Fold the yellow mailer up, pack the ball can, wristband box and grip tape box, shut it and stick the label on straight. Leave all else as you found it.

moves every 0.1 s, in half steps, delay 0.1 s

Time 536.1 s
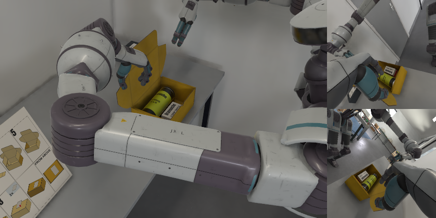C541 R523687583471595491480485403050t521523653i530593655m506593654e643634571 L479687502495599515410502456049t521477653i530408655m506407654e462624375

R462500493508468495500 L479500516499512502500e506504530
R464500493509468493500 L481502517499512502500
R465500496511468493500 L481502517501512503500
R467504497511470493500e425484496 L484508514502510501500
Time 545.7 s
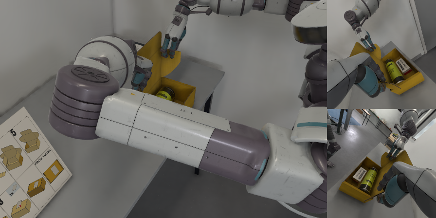C541 R516698570487599502451495413015t519534653i529564654m506576655e640642571 L484698509491599509457504410006t521459652i529439651m507425653e465607376

Re501526498 Lm500507497
Re501526498
Re499526497
Re499528497
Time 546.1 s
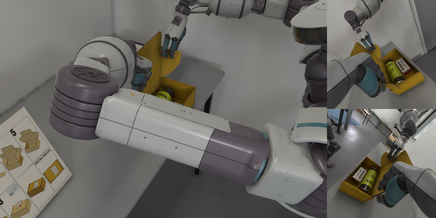C541 R516698570487599502451495413015t519534653i529564654m506576655e640647570 L484698509491599509457505410006t521459652i529440652m507425653e465607376

Re499528497
Re498530495
Re498530495
Re496530494 Li499501499
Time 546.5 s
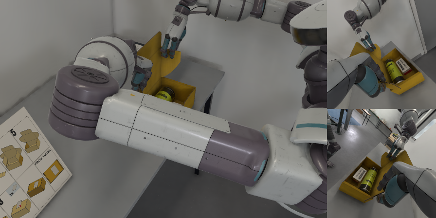C541 R516698570487599502451495413015t519534653i529564654m506576655e640654570 L484698509491599509457504410006t521459652i529440652m507425653e465607376

Re494534494
Re494532494 Lt502493498m500506498
Re492536493 Li500502500
Re492538493
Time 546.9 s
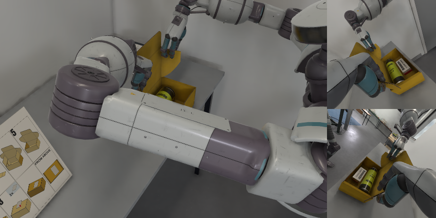C541 R516698571487599502451495413016t519534653i529564654m506576655e638660568 L484699509491599509457505410006t520458652i528440651m507425653e465607376

Re490538492
Re489540490
Re487540489 Li501502499
Re485542488
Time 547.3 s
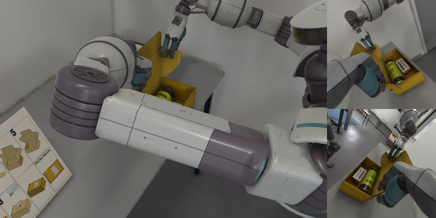C541 R516698571486599502451495413016t519534653i529564654m506576655e636669567 L484698509491599509457505410006t520458651i528440652m507425654e465607376

Re482544485
Re480544484 Li500501499
Re478546484
Re475548480
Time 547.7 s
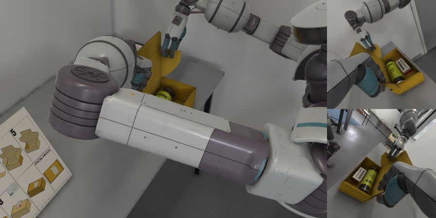C541 R515698571486599502451495413016t519534653i529564654m506576656e633678564 L484698509491599510457505410005t520458651i529440652m507425654e465607376

Re471546479
Re470546478
Re468548476
Re465544474 Lt503494498
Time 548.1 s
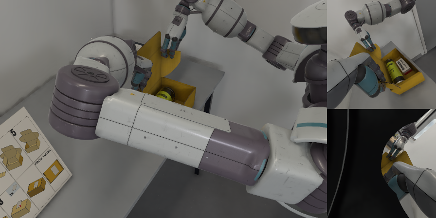C541 R516698571486599502451495413016t519534653i529564654m506576655e627688559 L484699509491599509457505410005t520458651i529440651m507425653e465607376

Re463544474
Re461542473
Re458540470 Li499501499
R499500497501508498500 L501500503500492500500
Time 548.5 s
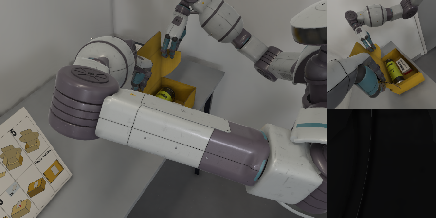C541 R516698570486599502451495413016t519534653i529564654m506576655e619698553 L484699509491599509457505410005t521458651i529440651m507425653e465607376

R499502491501522498500e517510495 L504500506500480500500
R502500488503530499500e549498507 L510500508500470500500
R503500486502534501500e554496509 L512500509499468502500i500502500
R500500487500534500500 L510500508499468502500t503494499m500505498e551402553
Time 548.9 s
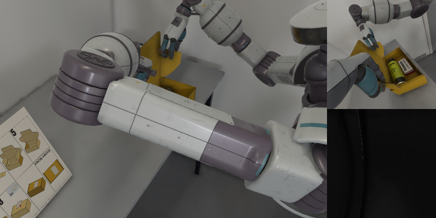C541 R515698569488599504440496420016t519534653i529564654m506576655e621701552 L485699510490599508468505405005t520458651i528440651m507425653e468598380

R498502487500534500500 L508502507497468501500e543430545
R495502485502534501500 L508500507498468499500e525464530
R495502483502534501500 L509502505500466500500e505498515
R497502486500534500500 L508502507499466502500i501501500
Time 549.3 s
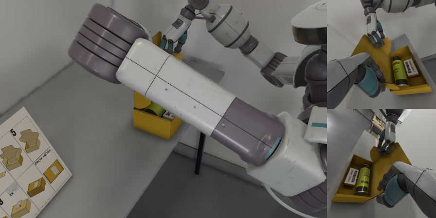C541 R515698566490599508422497437016t519533653i529564654m506576655e628702551 L487699512488599505491503400005t520458651i528440652m507426653e476583389

R497504486500534500500e516522485 L509502510499466502500m499504499
R497502486499536502500e504530478 L509502512500466500500i501502499e483542505
R495502485500536500500 L509500512500464500500t505496499m499504498e481548506
R493502485503534499500 L507500511498464499500m500503498e488540515
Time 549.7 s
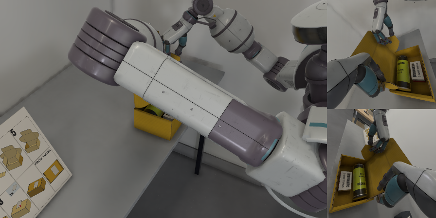C541 R515698564492599510409497459016t519534653i529564654m506576655e630707548 L489699514486599502514504401004t519457651i529440652m506426654e475588390

R492500487502534501500 L509500512498466499500e492536521
R494502487500530500500 L509502512500470500500t506497499e491538518
R496502492500516500500 L506500506500482500500
Li499501499
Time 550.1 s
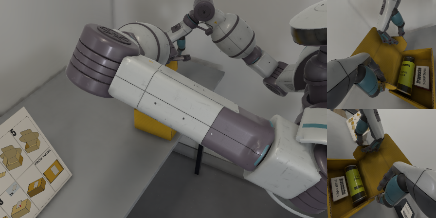C541 R513699561495599513402497482016t519534653i529564654m506576656e630710546 L490699516486599498537503407005t520458651i530440651m507425654e472596393

L500500500
Lm499503498
R503502499502502501500 L503502499500498500500t505496500
R508504496502502505500 L506502496501498504500
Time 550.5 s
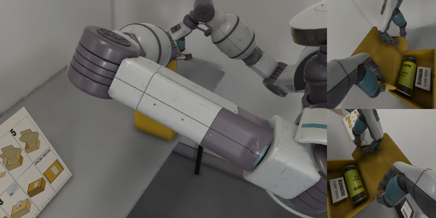C541 R513699561495599513401497483016t519534653i529564654m506576656e630710546 L491699516486599498539503408006t520458651i529440651m506425653e472597394

R510506495504500508500 L510504495504498508500
R513506494505500510500 L511506493505498508500i500502500e496514501
R513506494505502510500 L511506493505500508500e492520497
R513508494504502508500 L509506493503500510500e492522499
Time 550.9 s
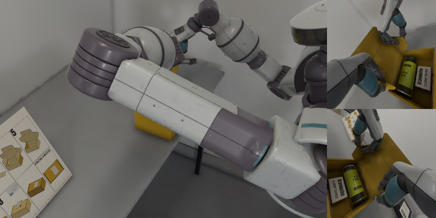C541 R515700560489598516402492483016t519534653i529564654m506576655e635713543 L493700515480598501538508408006t521458652i529440652m506425653e472598394

R510508495504500508500 L510506495503498510500m500504498
R510506495505500510500e516506486 L510506495504498508500e495520502
R513508494505500510500 L513508494504498508500t504496498
R512506496505502510500 L511508493505498508500m501504498
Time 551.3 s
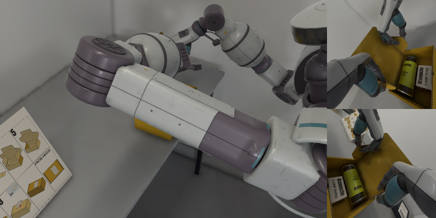C541 R517701558483597519403486483016t519534653i529564654m506576655e640716540 L495700514473596504537514408006t521459652i529440652m506424653e470602394

R512506496505502510500 L510508495505500508500
R512508496505500508500 L510508495504500508500
R512506496505500508500 L512506496503498510500i501501499m500504499
R510506495503502510500 L512508496503498510500
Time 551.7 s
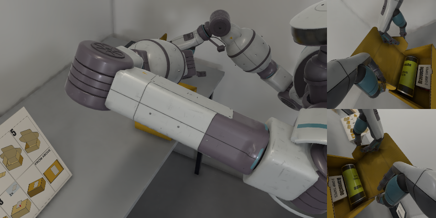C541 R519702557476594523404480482016t519534653i529564654m506576655e646720535 L496702513467594508535520409006t521459651i529440652m507425653e470605394

R510508495503502510500 L510508495503500510500
R510508495505500510500 L510508495503500510500t503495499
R508508495505500510500 L511508493505500508500e496528505
R510510495505500508500 L511510493505500508500e493540502
